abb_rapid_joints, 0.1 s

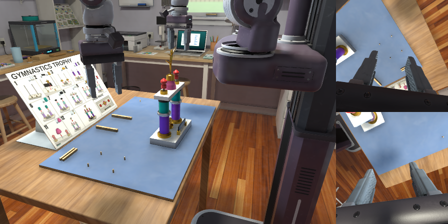R joints 4 1 32 118 1 30 99, 341 -206 313, 0 1 -100, 97 -25 -1, 64. L joints 18 15 31 106 0 28 -63, 381 292 275, 0 0 -100, 71 70 0, 53. Torso joints 807. Base. Camera 41 790 471, 30 -86 -40, -94 -33 0
T_ROB_R: MoveAbsJ [4.1,0.6,31.7,117.7,1.5,30.2,99.1], vmax, fine, tool0;
T_ROB_R: g_MoveTo 64.3;
T_ROB_L: MoveAbsJ [17.8,14.5,30.7,106.4,0.0,28.4,-63.1], vmax, fine, tool0;
T_ROB_L: g_MoveTo 52.7;
Set_torso [806.6];
Set_base [0.0,0.0,0.0];

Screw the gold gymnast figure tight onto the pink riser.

T_ROB_R: MoveAbsJ [11.6,2.9,30.9,114.8,0.1,31.5,92.7], vmax, fine, tool0;
T_ROB_L: MoveAbsJ [17.8,14.5,30.7,106.4,-0.1,28.4,-63.0], vmax, fine, tool0;
Set_base [0.0,-0.1,0.0];
